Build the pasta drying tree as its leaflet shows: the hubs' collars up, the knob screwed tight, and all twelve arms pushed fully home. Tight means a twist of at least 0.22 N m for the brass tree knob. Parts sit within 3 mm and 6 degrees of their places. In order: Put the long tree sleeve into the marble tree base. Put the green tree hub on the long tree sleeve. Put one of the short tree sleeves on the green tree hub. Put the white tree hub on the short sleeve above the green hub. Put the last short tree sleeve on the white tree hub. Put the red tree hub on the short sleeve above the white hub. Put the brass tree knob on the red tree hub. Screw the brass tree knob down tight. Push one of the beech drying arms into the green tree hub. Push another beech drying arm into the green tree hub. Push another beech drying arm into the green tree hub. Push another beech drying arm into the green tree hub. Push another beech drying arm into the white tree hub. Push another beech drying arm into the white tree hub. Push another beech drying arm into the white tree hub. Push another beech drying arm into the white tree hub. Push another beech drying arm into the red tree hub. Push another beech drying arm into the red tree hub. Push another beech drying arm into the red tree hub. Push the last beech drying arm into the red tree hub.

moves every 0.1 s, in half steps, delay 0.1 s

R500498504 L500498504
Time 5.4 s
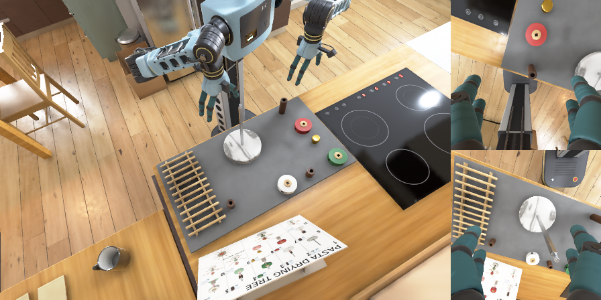C561 R481649376500600500569500573111t519434631i519566631m481566631r481434631e419628404 L560662422500600500431500427112t519566631i519434631m481434631r481566631e597631485

R500496504500494500500 L504498509500502500500
R498492505501484497500e498488505 L511498517497504499500e510494513
R499492507503466497500e493474518 L525506533497510497500e530486535
R498500510504444494500e487460531 L541518550493514494500e547476560
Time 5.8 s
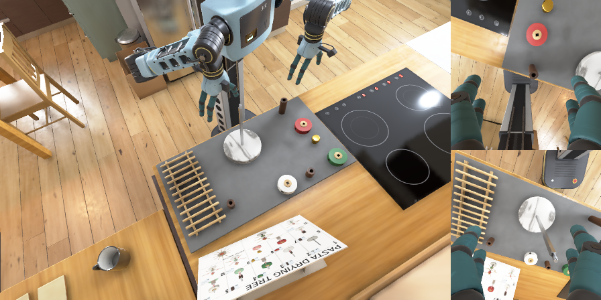C561 R481649376501600501565499576111t519434631i519566631m481566631r481434631e419628404 L561662423500600500430500428112t519566631i519434631m481434631r481566631e598631486

R502508510502426495500e488456533 L557532569491520493500e564488584
R505512507501414497500e495454528 L571542585489524494500e571508600
R510518502498410501500e503452523 L578550593490526491500
R516522496496410502500e509454516 L582552596489526489500
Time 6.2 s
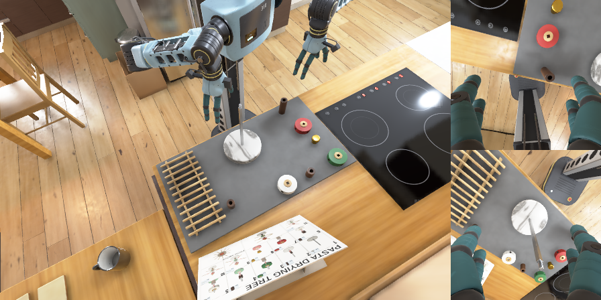C561 R481650377502600503529496596111t519434631i519566631m481566631r481434631e417622409 L571667434504600493423499437112t519566631i519434631m481434631r481566631e607629498

R518528492494418502500e511468506 L580552596490522482500
R518530492496430502500e510488493 L576548598489516474500
R513526495496452500500e508504488 L568544593489510470500
R508516499497472499500 L557536582491508469500
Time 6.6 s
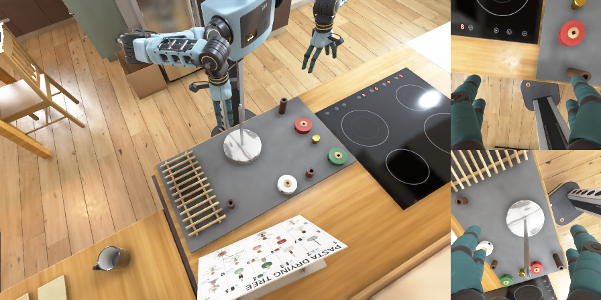C561 R484655375500600502485498599111t519434631i519566631m481566631r481434631e418616411 L584676449513598486416503446112t519566631i519434631m481434631r481566631e617634518

R503506501 L547530569494506474500
L537524556496504480500
R499498503500500500500 L532520545496502484500
L528518540497502488500
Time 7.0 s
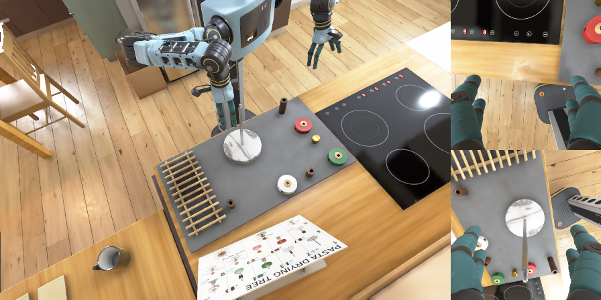C561 R485656375500600501476499597111t519434631i519566631m481566631r481434631e419617409 L592681459526595481415513448112t519566631i519434631m481434631r481566631e619636533

L520512531499502492500
L510508519
L504502509499500498500
hold
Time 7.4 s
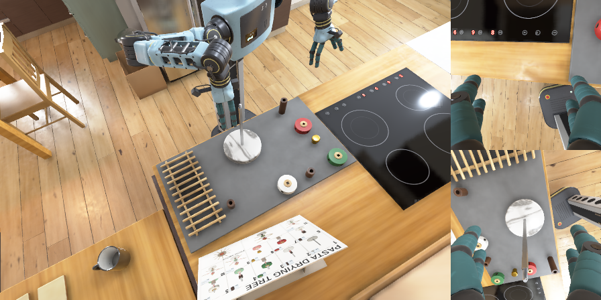C561 R485656375500600501477499597111t519434631i519566631m481566631r481434631e419617409 L595683464530593479415516449112t519566631i519434631m481434631r481566631e619638540

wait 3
L500500504
R498498505
L500500504
L500498504
R500498504
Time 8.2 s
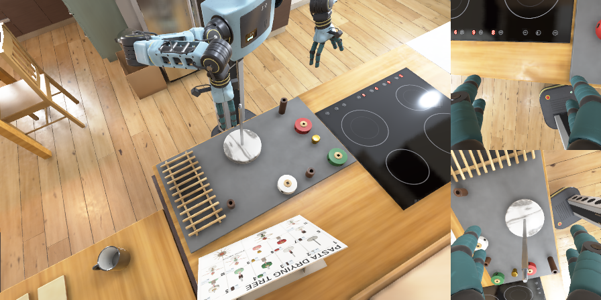C561 R485656375500600501477499597111t519434631i519566631m481566631r481434631e419617410 L595683464530593479416516449112t519566631i519434631m481434631r481566631e619638540

hold
hold
hold
B500497497
L499500503 B499488489
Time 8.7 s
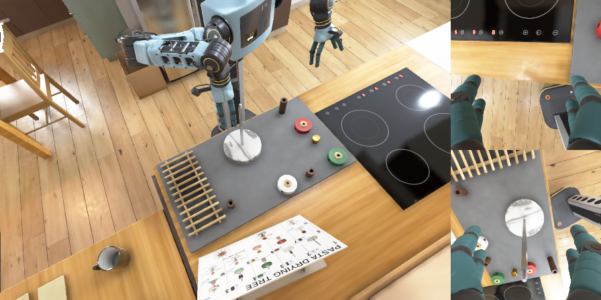C561 R485656375500600501477499597111t519434631i519566631m481566631r481434631e419617410 L595683464530593479415516449112t519566631i519434631m481434631r481566631e619638540

B498476477
B497464467
B495455458
B494448452
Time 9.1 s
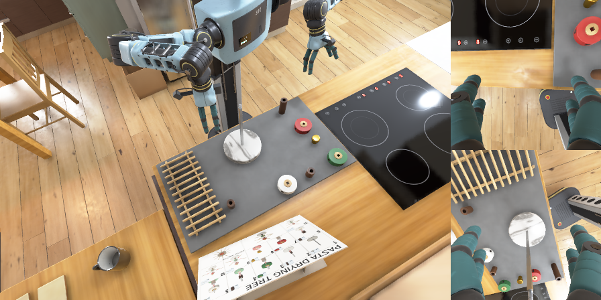C561 R467655370500600501484499599111t519434631i519566631m481566631r481434631e406617408 L584683450528593477412515456112t519566631i519434631m481434631r481566631e614638526

B494445448
B494444448
B494446449
B495450454
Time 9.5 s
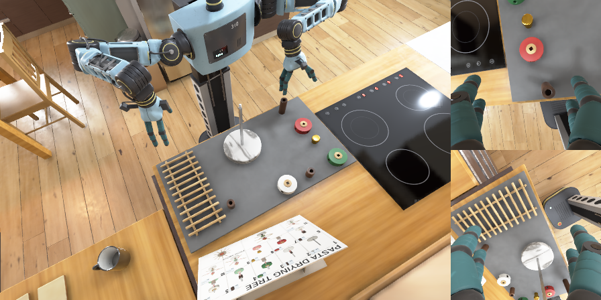C561 R427656360500600501500499600111t519434631i519566631m481566631r481434631e375617409 L555683421525593473406516470112t519566631i519434631m481434631r481566631e598638494

B496457460
B497467469
B498478480
B499490491
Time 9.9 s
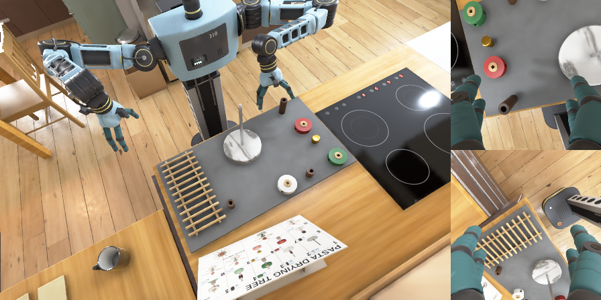C561 R398656358501600501511499599111t519434631i519566631m481566631r481434631e350617412 L532683404522593471403516480112t519566631i519434631m481434631r481566631e582638471

hold
hold
hold
hold
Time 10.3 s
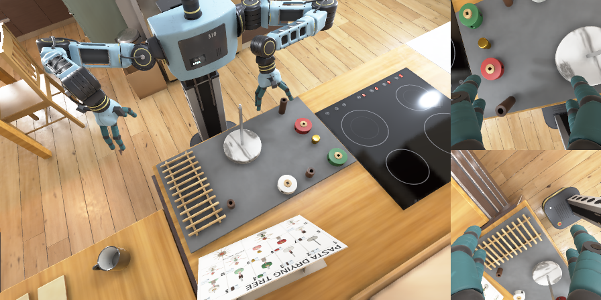C561 R398656359500600501512499599111t519434631i519566631m481566631r481434631e346617413 L532683404521593470403516481112t519566631i519434631m481434631r481566631e579638468

hold
hold
hold
hold
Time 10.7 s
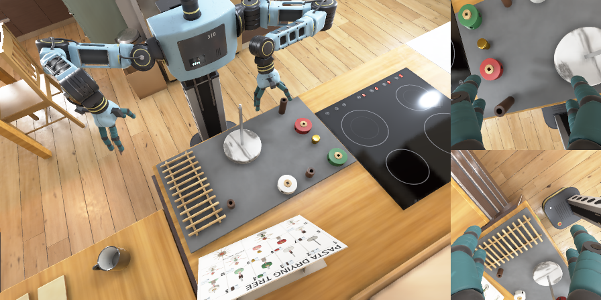C561 R396656358500600501512499599111t519434631i519566631m481566631r481434631e346617413 L530683403521593470403516481112t519566631i519434631m481434631r481566631e579638467

hold
hold
hold
L512494502497508503500
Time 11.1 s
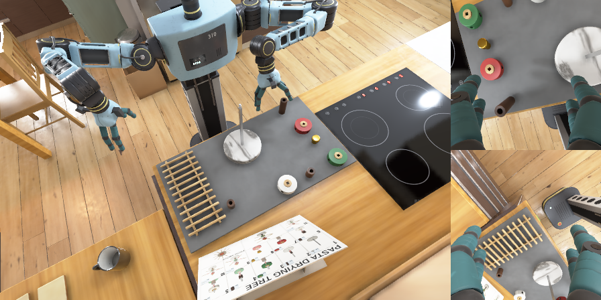C561 R397656358500600501512499599111t519434631i519566631m481566631r481434631e346617413 L531683404521593470403516481112t519566631i519434631m481434631r481566631e579638467

L531488502494518507500t500494500i500506500m500506500r500494500
L562490502491536515500t500488500i500512500m500512500r500488500
L587494505484552520500t500488500i500512500m500512500r500488500
L598498511473564524500t500489500i500511500m500511500r500489500
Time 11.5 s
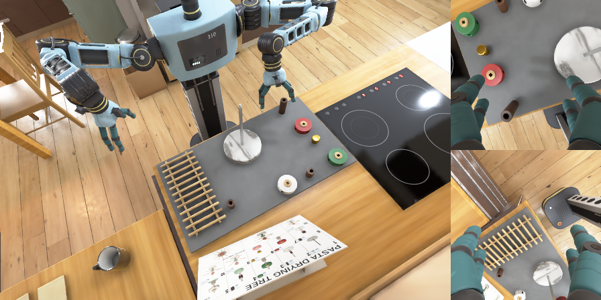C561 R397656358500600501512499599111t519434631i519566631m481566631r481434631e346617413 L536682403512593466401511493101t519558631i519441631m481441631r481559631e581638475

L592496517461568525500t500489500i500511500m500511500r500489500
L573496528447562524500t500489500i500511500m500511500r500489500
L551496537438554524500t500489500i500511500m500511500r500489500
L527506554438542524500t500489500i500511500m500511500r500489500
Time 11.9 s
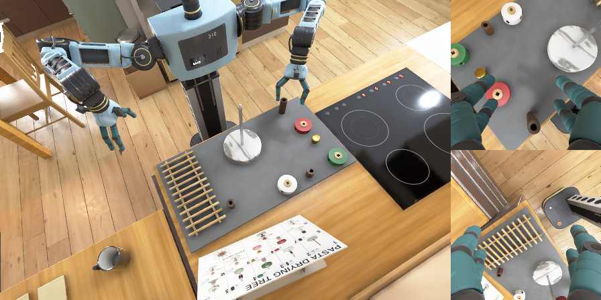C561 R397656358500600501512499599111t519434631i519566631m481566631r481434631e346617413 L550681406479581445405498533072t519543631i519455631m481455631r481545631e576641512

L511518567442532522500t500496500i500511500m500511500r500489500e422500633
L497530575451522518500t500496500i500504500m500504500r500496500e421506612
L488540575461514516500t500497500i500505500m500505500r500495500
L482542564473508514500t500493499i500508499m500508499r500492499
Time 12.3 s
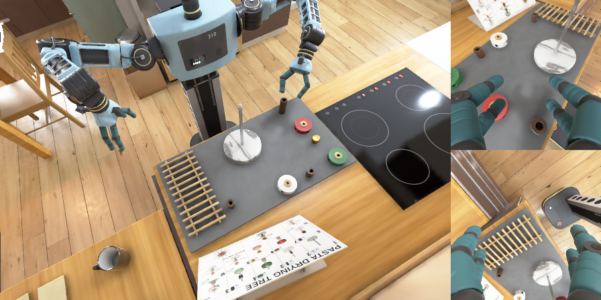C561 R397656358500600501512499599111t519434631i519566631m481566631r481434631e346617413 L551684416463561430411499546058t519537631i519463631m481463631r481537631e567641528

L482542551481506510500t500498500i500503500m500503500r500497500
L487542536487504505500t500492499i500513498m500513498r500487498
L492540523493504503500t500501500i500498500m500498500r500502500
L495530513
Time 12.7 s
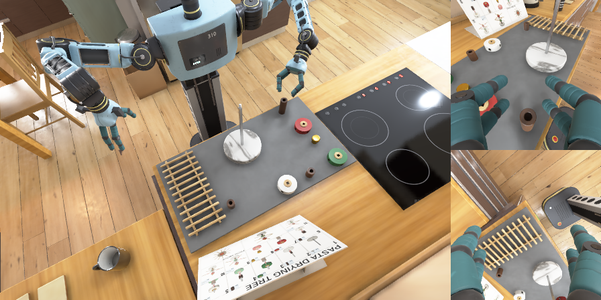C561 R397656358500600501512499599111t519434631i519566631m481566631r481434631e346617413 L548691423458551425413500549044t519531631i519471631m481471631r481529631e558643537

hold
hold
hold
hold
hold
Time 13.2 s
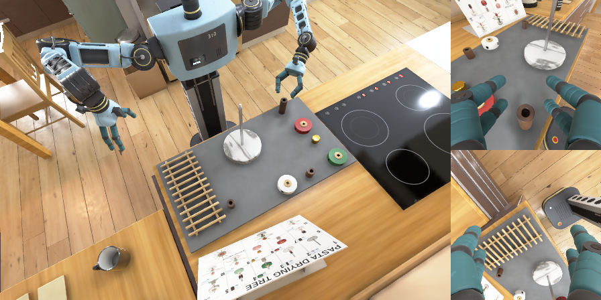C561 R397656358500600501512499599111t519434631i519566631m481566631r481434631e346617413 L548694425457550425413500550051t519534631i519466631m481466631r481534631e557644538

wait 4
L498516501498500501500
L498536501
L500554500
L501560502e513518486
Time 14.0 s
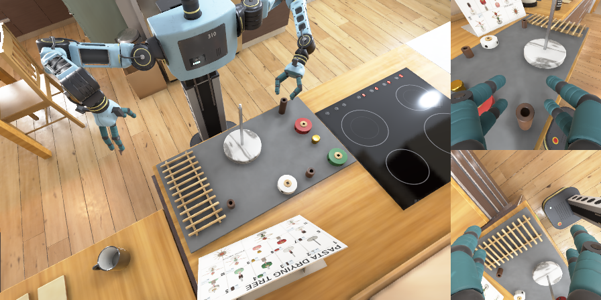C561 R397656358500600501512499599111t519434631i519566631m481566631r481434631e346617413 L547697424457549425413500550051t519534631i519466631m481466631r481534631e558644537

L501554502e509524490
L501544502t500494500i500506500m500506500r500494500e502530495
L499530503t500488500i500512500m500512500r500488500e497526499
Lt500488500i500512500m500512500r500488500e499514498
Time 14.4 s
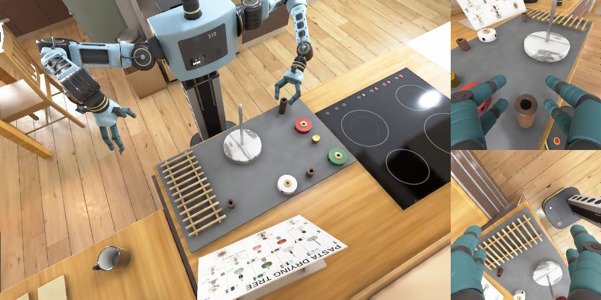C561 R397656358500600501512499599111t519434631i519566631m481566631r481434631e346617413 L547706424457549425413500550047t519531631i519468631m481468631r481532631e559648535

Lt500495500i500505500m500505500r500495500
Lt500493498i500511497m500511497r500489497
Lt500497500i500504500m500504500r500496500
Lt500492498i500513496m500513496r500487496
